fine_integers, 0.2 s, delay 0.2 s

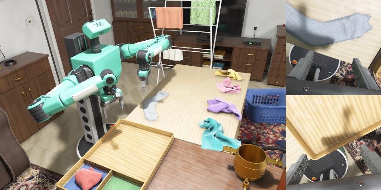R 432 -393 975, 0 0 -100, -35 -94 0, 100. L 465 -60 972, 0 1 -100, 16 -99 -1, 73. Base. Camera 1082 -1212 1668, -42 75 -51, 89 45 -7
43245,-39288,97498,-30878,5648,71,9991,46530,-5968,97153,-31254,-2579,1,7295,0,0,0

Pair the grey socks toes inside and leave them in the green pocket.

43254,-39311,97439,-30879,5642,69,9991,46509,-5968,97173,-31250,-2577,60,6993,0,-1,2
